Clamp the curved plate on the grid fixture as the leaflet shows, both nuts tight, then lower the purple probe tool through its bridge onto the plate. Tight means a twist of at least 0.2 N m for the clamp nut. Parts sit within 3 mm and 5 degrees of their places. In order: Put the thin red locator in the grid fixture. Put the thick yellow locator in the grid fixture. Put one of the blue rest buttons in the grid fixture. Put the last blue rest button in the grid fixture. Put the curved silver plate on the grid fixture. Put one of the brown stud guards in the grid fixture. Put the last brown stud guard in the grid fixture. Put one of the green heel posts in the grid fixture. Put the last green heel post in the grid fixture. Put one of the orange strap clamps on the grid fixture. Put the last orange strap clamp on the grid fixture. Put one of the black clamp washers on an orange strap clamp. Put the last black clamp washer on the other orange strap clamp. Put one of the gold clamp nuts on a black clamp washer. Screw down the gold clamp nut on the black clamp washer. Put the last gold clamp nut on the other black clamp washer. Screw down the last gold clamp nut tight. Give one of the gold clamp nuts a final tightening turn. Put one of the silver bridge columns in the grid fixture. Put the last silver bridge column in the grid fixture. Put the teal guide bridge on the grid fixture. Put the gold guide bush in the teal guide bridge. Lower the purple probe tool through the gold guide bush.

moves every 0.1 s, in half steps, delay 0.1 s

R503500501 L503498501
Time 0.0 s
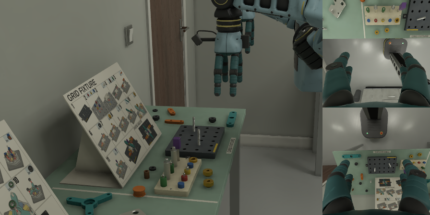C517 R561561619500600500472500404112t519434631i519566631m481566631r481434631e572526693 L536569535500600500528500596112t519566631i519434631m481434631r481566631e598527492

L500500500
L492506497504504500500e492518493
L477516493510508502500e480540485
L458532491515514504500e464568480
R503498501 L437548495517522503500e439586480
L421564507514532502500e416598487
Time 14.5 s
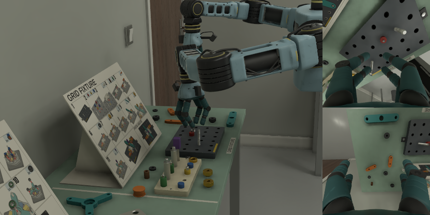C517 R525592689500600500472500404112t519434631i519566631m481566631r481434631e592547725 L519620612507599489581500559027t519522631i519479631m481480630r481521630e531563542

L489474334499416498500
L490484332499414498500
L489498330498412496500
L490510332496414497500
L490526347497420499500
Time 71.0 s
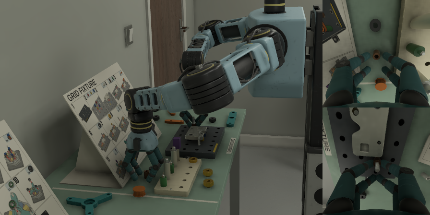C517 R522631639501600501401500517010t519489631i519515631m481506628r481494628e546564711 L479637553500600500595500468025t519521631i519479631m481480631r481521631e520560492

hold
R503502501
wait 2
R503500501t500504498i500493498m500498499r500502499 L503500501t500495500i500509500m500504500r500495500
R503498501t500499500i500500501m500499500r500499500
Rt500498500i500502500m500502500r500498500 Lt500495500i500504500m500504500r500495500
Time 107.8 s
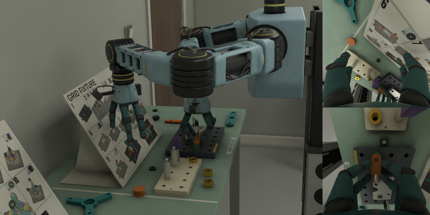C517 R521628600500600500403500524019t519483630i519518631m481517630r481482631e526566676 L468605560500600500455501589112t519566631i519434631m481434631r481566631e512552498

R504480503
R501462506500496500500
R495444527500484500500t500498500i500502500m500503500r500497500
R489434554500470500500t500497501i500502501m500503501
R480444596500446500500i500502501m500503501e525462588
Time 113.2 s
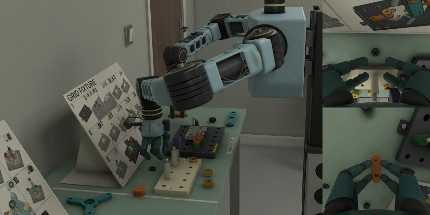C517 R508629665500600500505500400016t519484630i519516630m481517630r481484630e559559721 L488635571505600498526500596029t519522608i519477609m481478609r481522609e509561501

R547448413500382500500 L503510501
R547450413500382500500e450476466 L502506499
R544456417502388499500 L502504499
R540462423499398498500
R533476440499418498500
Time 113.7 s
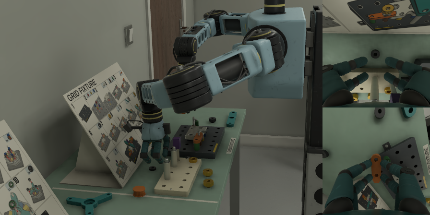C517 R517619647500600500577500436016t519484630i519516630m481517630r481484630e550554715 L488637571505600498526501596031t519523609i519476609m481476609r481523609e509562502

R526492457499440498500 L503500501
R515506475500464500500
R508512489
R505514496
R503510501
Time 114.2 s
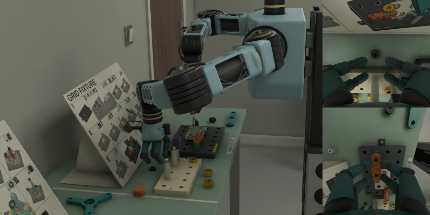C517 R521617638500600501596500473016t519484630i519516630m481517630r481484630e544554710 L488637571505600498526500596031t519523609i519476609m481476609r481524609e509563502

R503506501
hold
hold
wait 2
R501502497500502500500
R500506496
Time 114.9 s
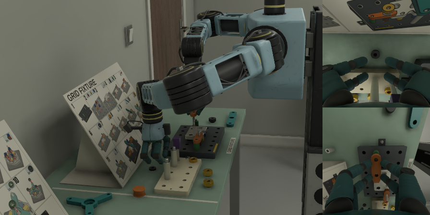C517 R521619638500600500596500474016t519484630i519516630m481517630r481484630e544555710 L488637571505600498526500596031t519523609i519476609m481476609r481524609e509563502

R500510496
R502512499
R502512499
R503510501
hold
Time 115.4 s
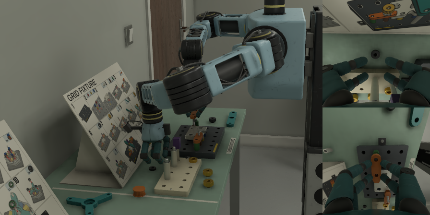C517 R521621638500600500596500473016t519484630i519516630m481517630r481484630e544556710 L488637571505600498526500596031t519523609i519476609m481476609r481524609e509563502

hold
hold
hold
R503516501
R503530501
R503536501
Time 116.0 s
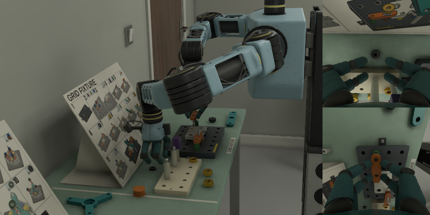C517 R521622638500600500596500473016t519484630i519516630m481517630r481484630e544556710 L488637571505600498526500596031t519523609i519476609m481476609r481524609e509563502

R502530499
R502518499
hold
R503502501
R503500501
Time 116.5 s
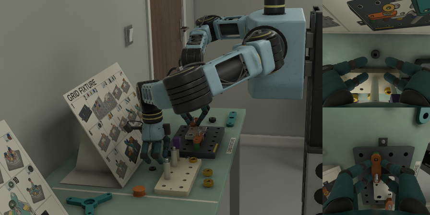C517 R521628638500600500596500473016t519484630i519516630m481517630r481484630e543559709 L488637571505600498526500596031t519523609i519476609m481476609r481524609e509563502

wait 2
Rt500506498i500489496m500489496r500510496 L501492502500486500500
R503498501t500499500i500499500m500499500r500499500 L499484503501470497500
Rt500498500i500502500m500502500r500498500 L495474504501446497500
R503494501t500496500i500504500m500504500r500496500 L494466505500424496500e501488497
R501482502 L492460506500406496500e501484497
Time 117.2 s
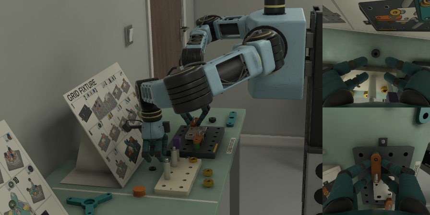C517 R521628638500600500596500473020t519482630i519517631m481518631r481482630e543559709 L488635571506600499513500599031t519523609i519476609m481476609r481524609e510562501

R499464503 L490456507500396496500
R492440515t500499500i500503500m500502500r500498500 L490456507502392495500
R482420536t500498500i500503500m500502500r500498500 L492458506502390495500
R462412567t500498501r500498501 L492460506504388494500
R445416593m500502501r500498501 L493464508505388496500
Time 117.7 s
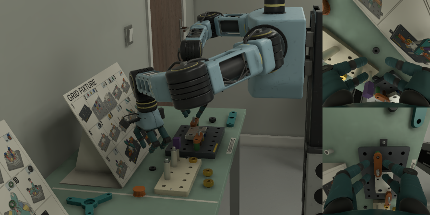C517 R520619640500600500596500473027t519478630i519522631m481522631r481479630e545555711 L486627572508600506445500583031t519523609i519476609m481476609r481524609e511560500

R435432609 L491468509505388496500
R435448609r500499500e550474534 L491474509505388497500
R449466591 L492480506505388497500
R462478567 L492488506506388499500e509494491
R477488540 L493500508507390501500e507496492
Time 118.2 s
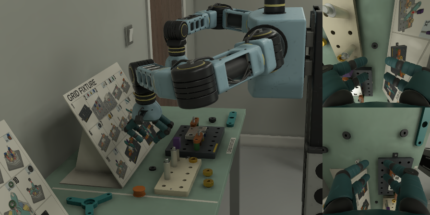C517 R508606659501600500596499473030t519477631i519523631m481524631r481477631e556549719 L483621574503599514402500518031t519523609i519476609m481476609r481524609e513559497

L494516505507392501500e504502498
L495542507505404502500e500514500
L495564504505420502500e495524509
L497572504503446501500e492522511
L501564502503470501500e494520510
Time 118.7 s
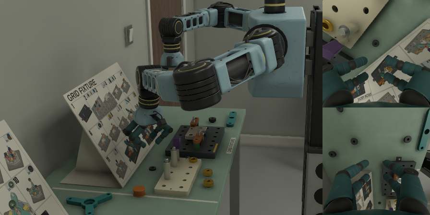C517 R505605664500600500596500473030t519477631i519523631m481524631r481476631e557548720 L481626575491598515414500449031t519523609i519476609m481476609r481524609e514560497

L503548501501488502500
L503530501
L502518499
L502510499
L502506499
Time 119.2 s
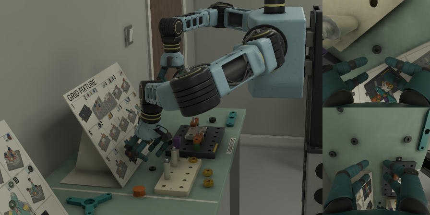C517 R505605664500600500596500473030t519477631i519523631m481524631r481476631e557548720 L481636576488598515422500438031t519523609i519476609m481476609r481524609e513563498

hold
hold
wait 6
Rt500498501i500503501m500502500r500498501
Rt500487503i500513503m500512502r500488503
Rt500473503i500528503m500527503r500473503
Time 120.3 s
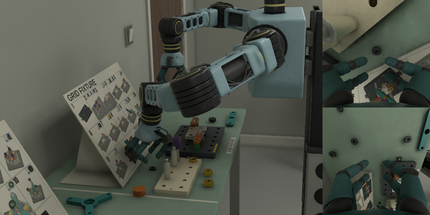C517 R505605664500600500596500473033t519475632i519525631m481525632r481475632e557548720 L481637576488598515422500438031t519523609i519476609m481476609r481524609e513563498

Rt500466500i500536500m500536500r500464500
Rt500471497i500531497m500531497r500469497
hold
Ri500509498
Rr500496499
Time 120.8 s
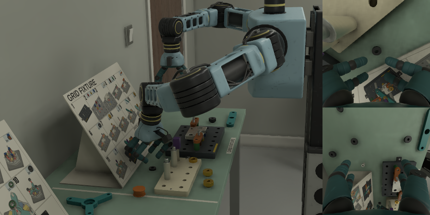C517 R505605664500600500596500473112t519435632i519564631m481564632r481437632e557548720 L481637576488598515422500438031t519523609i519476609m481476609r481524609e513563498

hold
Rm500501500 L502500499
L501504497
L501512497
L502524499
L503530501
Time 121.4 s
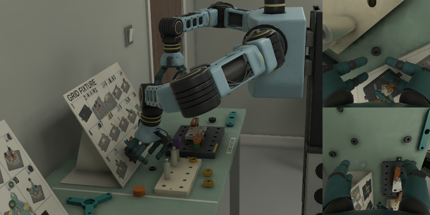C517 R505605664500600500596500473112t519434631i519566631m481566631r481434631e557548720 L481638575488598515422500438031t519523609i519476609m481476609r481524609e513563498

L503530501
L502522499
hold
L502504499
hold
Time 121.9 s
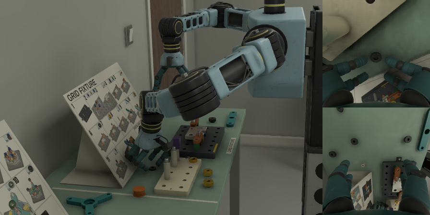C517 R504605664500600500596500473112t519434631i519566631m481566631r481434631e557548720 L481643575488598515422500438031t519523609i519476609m481476609r481524609e513565499

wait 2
R497504508498504501500t500511500i500488500m500488500r500512500 L503500501t500495500i500505500m500505500r500495500
R492512520498506501500t500512500
R483522539498512501500t500510499i500489499m500489499r500511499 Lt500495500i500505500m500505500r500495500
R478530555498516501500t500510499i500490499m500489499r500510499 L503500501t500495500i500505500m500505500r500495500
R468538571498520501500t500511498i500489499m500488498r500511499 Lt500495500i500505500m500505500r500495500
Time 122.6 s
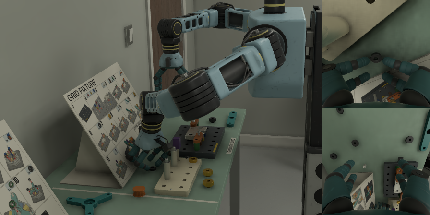C517 R503607667500600499595500470093t519446631i519555631m481555631r481445631e558549720 L481643575488598515422500438021t519518609i519481609m481481609r481519609e513565499

R462546583498524501500t500512492i500488493m500487492r500512493 Lt500495500i500505500m500505500r500495500
R458552592499526503500t500515485i500486487m500484485r500513487 Lt500499500i500502500m500505500r500495500
R457556594499528503500t500515484i500483483m500484484r500517483 Lt500501500i500499500m500505500r500495500
R456556597499528503500t500512488i500487486m500488487r500514486 Lt500499499i500501499m500500499r500500499
R458558596499528503500t500509492i500490490m500491491r500510490 Lt500496498i500504498m500501498r500499498
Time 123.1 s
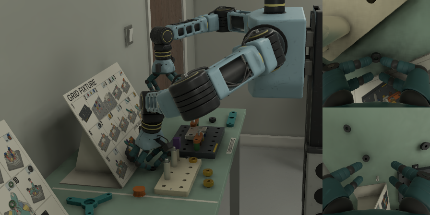C517 R495616683500600498589499455051t519468617i519535620m481533619r481464620e562553722 L481643575488598515422500438014t519515609i519485609m481488609r481512609e513565499

R457558594500528504500t500500499i500501500m500500499r500499500 Li500505498m500501498r500499498
R458558592500526504500t500502499i500496498m500496498r500504498
R462554583500524504500t500502498i500498497m500498497r500502497 L501492502i500505498m500502499r500498499
R468548571499520503500t500502497i500498497m500498497r500502497 L502482508t500497498m500502499r500498499
R476540552499516503500t500501499i500499498m500499499r500501498e481512489 L500466531501508502500i500504498m500501500r500499500
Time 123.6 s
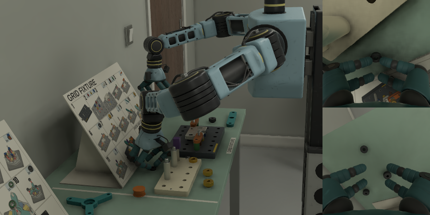C517 R486628703499600496579499439034t519475610i519526612m481525611r481474612e560558722 L481643576488598515422500438011t519513609i519486609m481489607r481511607e513565499

R486534536t500501499i500499499m500499499r500501499 L502454559500518500500t500498499i500503498m500499501r500501501
R492526520502506504500t500503499i500496498m500496498r500504498 L506440595500532500500
R497522508t500501499i500499499m500499499r500501499 L514430620500542500500
R499516503t500499501i500499500r500501500 L532420631500554500500e435488596
R502512499m500501501 L551416629500560500500e441478598
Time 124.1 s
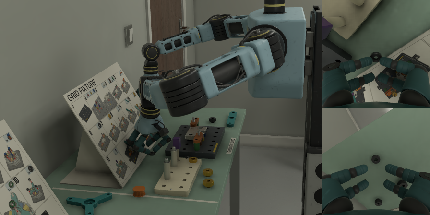C517 R483635710497600496574499433029t519478608i519523609m481522608r481477609e558560720 L481633589490598516414500450011t519513609i519486609m481489607r481511607e506565507

R502508499 L583414611502568499500
L609420587502570499500
L634432553502570499500
L648450522500568500500i500504498m500501500r500499500
L649480495500560500500m500501499r500499499
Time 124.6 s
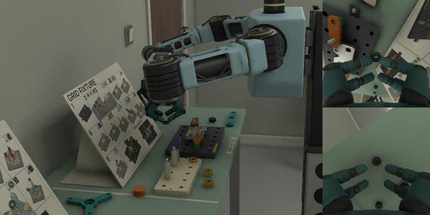C517 R482637710497600496574500433031t519476609i519523609m481523609r481477609e558561720 L498617611499598519400500493011t519513609i519486609m481489607r481511607e496560524

L633506480501548497500t500497498i500505497
L596530478501532497500m500502499r500498499
L558542483501518497500e503518496
L529540491
L513532494499504498500m500499500r500501500
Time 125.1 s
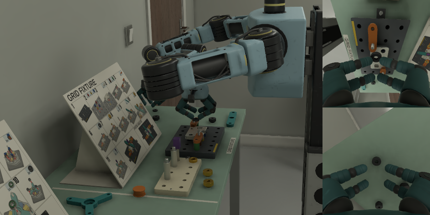C517 R483637710497600496574500433031t519476609i519523609m481523609r481477609e558561720 L522618609504598518403500525011t519513609i519486609m481491606r481509606e496562526

L505520497m500499500r500501500
L503512496t500498499i500504498m500498501r500502501
L501506497i500503498m500498501r500502501
hold
hold
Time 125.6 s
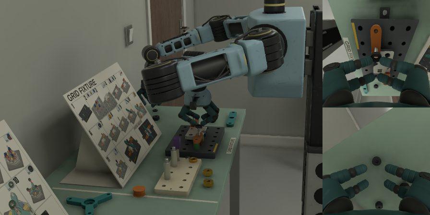C517 R482637710497600496574500433031t519476609i519523609m481523609r481477609e558561720 L523622608506598518404501527011t519513609i519486609m481490607r481510607e496564526

L502500499
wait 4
R503498496
hold
hold
hold
R500502496 L501502497
R501506493 L501506497
R501518493 L500510496
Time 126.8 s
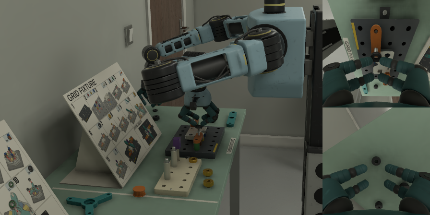C517 R483637710497600496574500433031t519476609i519523609m481523609r481477609e558561720 L523623608506598518404501527011t519513609i519486609m481489607r481511607e496564526

R502528495 L503512496
R501532497 L503512496
R501526497 L502510499
R501516497 L502506499
hold
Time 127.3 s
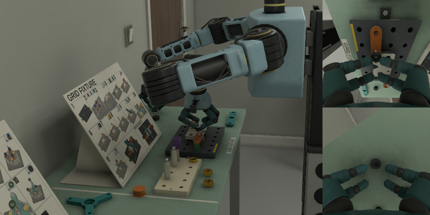C517 R482643709497600496574500433031t519476609i519523609m481523609r481477609e557563719 L523625608506598518404501527011t519513609i519486609m481489607r481511607e496565526

hold
hold
hold
L501508497
L501516497
L501518497
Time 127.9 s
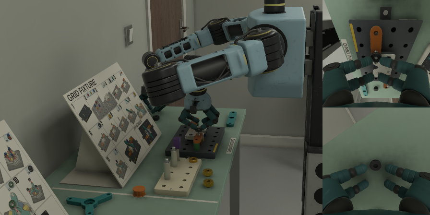C517 R482644709497600496574500433031t519476609i519523609m481523609r481477609e556564719 L523626608506598518404501527011t519513609i519486609m481489607r481511607e496566526

L502516499
hold
hold
hold
hold
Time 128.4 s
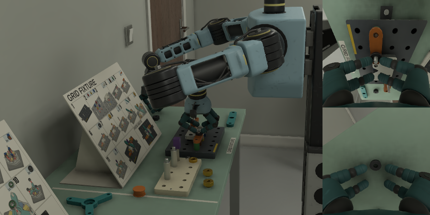C517 R482644709497600496574500433031t519476609i519523609m481523609r481477609e556564719 L523629608506598518404501527011t519513609i519486609m481489607r481511607e497567526

R502500499t500505500i500495500m500495500r500505500 L501502497t500499500i500502499
R501502502 Lt500501500i500501500
Rt500505500i500495500m500495500r500505500 Lt500502500i500498500m500498500r500502500
R502500499t500505500i500495500m500495500r500505500 L502496499t500505500i500495500m500495500r500505500
Rt500505500i500495500m500495500r500505500 L502484499t500510500i500489500m500489501r500511501
Rt500505500i500495500m500495500r500505500 L500468496i500491500m500489501r500511501
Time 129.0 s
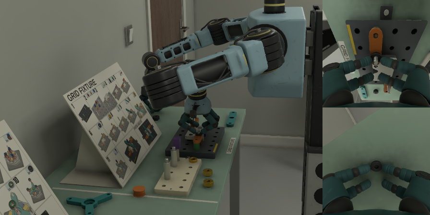C517 R482644710497600496574500433019t519483609i519518609m481518609r481482609e556564718 L523629608506598518404501527015t519516609i519484609m481487607r481513607e497567526

Rt500500499i500500499m500495500r500505500 L488452479498500501500m500492501r500508501
Rt500499499i500501499m500495500r500505500 L470440461495500503500i500498500m500496501r500504501
Rt500503498i500497498m500499498r500501498 L446434435490500503500
Rt500504498i500494497m500498497r500502497 L430432414486500502500
Ri500495498m500499498 L418436400482500504500
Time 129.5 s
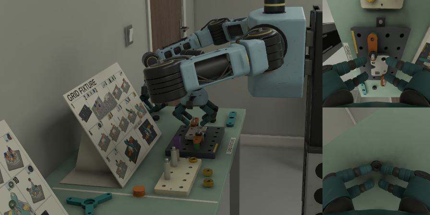C517 R482644710497600496574500433015t519485609i519516609m481511609r481489609e556564718 L519619603504599516404500527032t519524609i519476609m481476609r481523609e498562520

R501498497t500503499 L413442393480500505500r500501500
R503492496 L417450398482500504500
R505482491500498500500i500496499m500499500r500501500 L424456408482500504500
R515472471500494500500t500503499i500495498 L442466426486500502500
R527464445500490500500 L458476445488500503500
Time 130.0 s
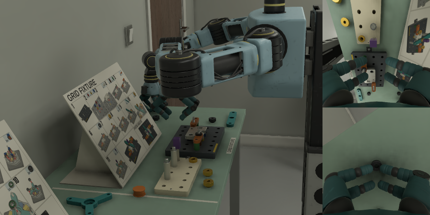C517 R482643709497600496574500433011t519487608i519514608m481510607r481490606e557563719 L502608583502600505404500527032t519524609i519476609m481476609r481524609e507554504

R544460412500484500500 L475486466
R555456384500480500500
R564454367498478501500m500499499r500501499e511482508
R569454358497476499500e502480504 Le496492500
R572456354499476498500 L502500499
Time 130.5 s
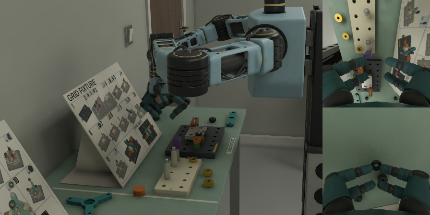C517 R490635691496600497581501441011t519487609i519514609m481509607r481491606e561560722 L496605576501600500404501527032t519524609i519476609m481476609r481525609e510553501

R573456352499474498500
R573458352499474498500
R573460352499474498500
R572462350498474496500e440494462
R573464352498474496500e430494452
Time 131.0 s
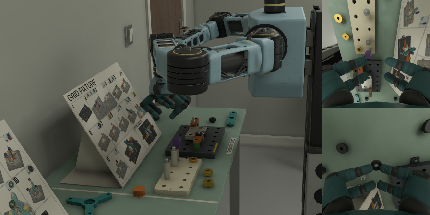C517 R504626662497600496590501456011t519487609i519514609m481509606r481491606e557558719 L496605576500600500404500527032t519524609i519476609m481476609r481525609e509552501

R568468360499476498500e426492443
R563476377497478499500e432494442
R549486403497484499500e444502445
R534498432497488499500e461504461
R519508462
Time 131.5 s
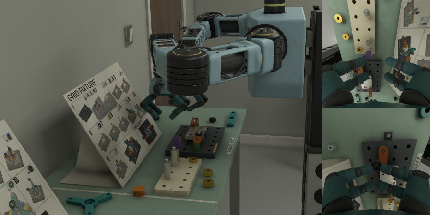C517 R517620635498600496596500471011t519487609i519514609m481509606r481491606e543556709 L496605576500600500404500527032t519524609i519476609m481476609r481525609e509552501

R510514484
R505512496
R504510500
R503506501
hold
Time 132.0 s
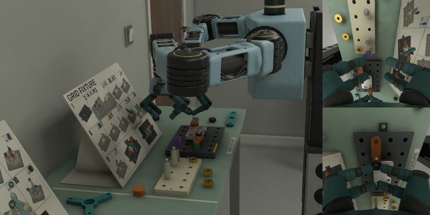C517 R519622630499600495596500474011t519487609i519514609m481509606r481491606e540558706 L496605576500600500404500527032t519524609i519476609m481476609r481525609e509553501

hold
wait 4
R504500503
hold
hold
hold
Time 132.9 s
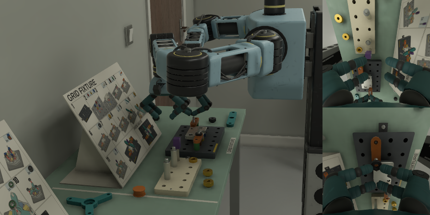C517 R519623630499600495596500474011t519487609i519514609m481509606r481491606e540558706 L496605576500600500404500527032t519524609i519476609m481476609r481525609e509553501

hold
Lt500502503i500498503m500498503r500502503
Ri500494497r500501501 Lt500511513i500489513m500489513r500510513
Lt500524520i500474521m500474521r500525521
Lt500535517i500467518m500467518r500533518
Lt500529509i500471510m500470510r500530510
Li500481502m500481502r500519502
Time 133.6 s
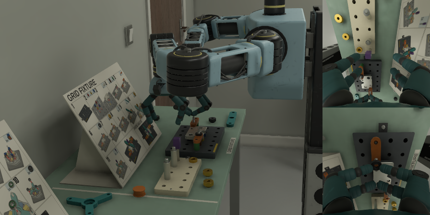C517 R519623630499600495596500474011t519487609i519514609m481509606r481492607e540558706 L496605576500600500404500527080t519549629i519453629m481454629r481547629e509553501

Lt500506500m500490500
Lr500504500
hold
R502502499
R502504499
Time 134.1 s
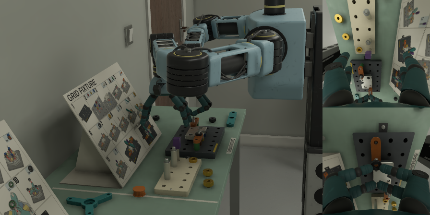C517 R519623630499600495596500474011t519487609i519514609m481509606r481492607e540558706 L496605576500600500404500527112t519566631i519434631m481434631r481566631e509553501

R501510497
R502514499
R502514499
R503512501
R503508501
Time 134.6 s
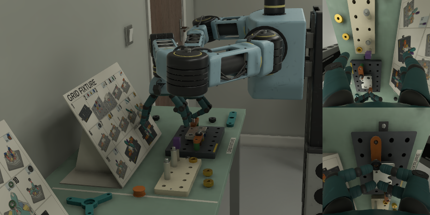C517 R519625630499600495596500474011t519487609i519514609m481509606r481492607e540559705 L496605576500600500404500527112t519566631i519434631m481433631r481566631e509553501

hold
hold
hold
R502508499
R502516499
R503518501
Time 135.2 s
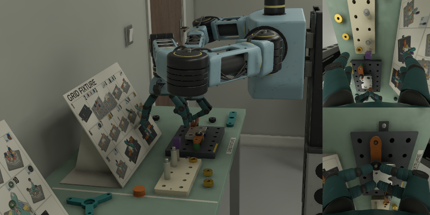C517 R519626630499600495596500474011t519487609i519514609m481509606r481492607e540560705 L496605576500600500404500527112t519566631i519434631m481433631r481566631e509553501

R503516501
hold
hold
hold
hold
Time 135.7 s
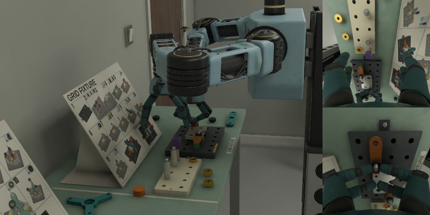C517 R519629630499600495596500474011t519486609i519514609m481509606r481492607e540561705 L496605576500600500404500527112t519566631i519434631m481433631r481566631e509553501

R501502502t500502499i500497498
Rt500500499i500501500
Rt500498500i500502500m500502500r500498500
R503498501t500495500i500505500m500505500r500495500
R503482501t500490500i500511500m500511501r500487501
